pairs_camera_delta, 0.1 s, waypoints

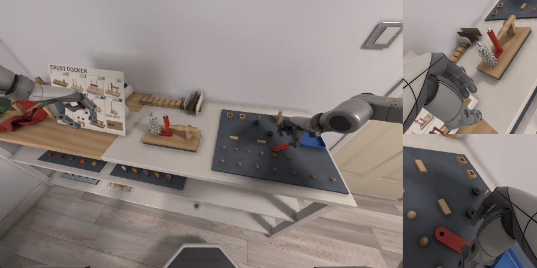R 363 26 623, 0 70 72, -35 -67 65, 23, tips 15 23 122, 17 77 124, 6 47 80, -11 43 71. L -405 -44 496, 0 70 72, -63 56 -54, 30, tips 15 -28 135, 26 -74 136, 7 -74 135, -11 -44 71. Base. Head 0 46. Camera 529, 0 -70 -72

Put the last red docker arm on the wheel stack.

R: position x=+0 y=+17 z=+18 rotation rx=+0.1 ry=+0.1 rz=+0.0 grip=-3 thumb thumb_x=+0 thumb_y=+3 thumb_z=+0 index index_x=+1 index_y=-4 index_z=-1 middle middle_x=+0 middle_y=+0 middle_z=-1 ring ring_x=+0 ring_y=+0 ring_z=-1 | L: position x=-1 y=+0 z=+0 rotation rx=+0.0 ry=+0.7 rz=+0.0 grip=-1 thumb thumb_x=+0 thumb_y=+0 thumb_z=+0 ring ring_x=+0 ring_y=+0 ring_z=+0 | base forward=+1 left=+0 turn_left=+0.0 | head pan=+0.1 tilt=+0.0
